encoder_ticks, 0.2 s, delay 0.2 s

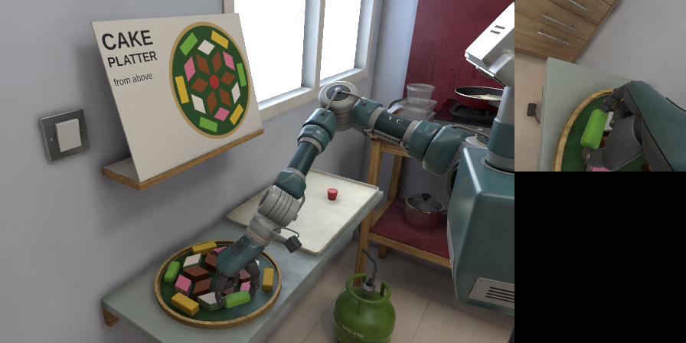R joints 103 26 -123 109 -125 35 -118, 507 56 53, 1 0 -100, 71 70 0, 38, tips 15 10 124, 15 83 125, 6 44 72, -10 40 64, -21 39 58. Torso joints 624. Base. Camera 238 673 666, 31 -85 -42, -94 -34 1
3222,2340,647,3291,625,2443,702,38,15,10,124,15,83,125,6,44,72,-10,40,64,-21,39,58,624,0,0,2048

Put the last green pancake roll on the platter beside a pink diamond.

3217,2342,647,3294,616,2445,706,36,15,12,124,15,81,125,6,44,72,-10,40,64,-21,39,58,624,0,0,2048
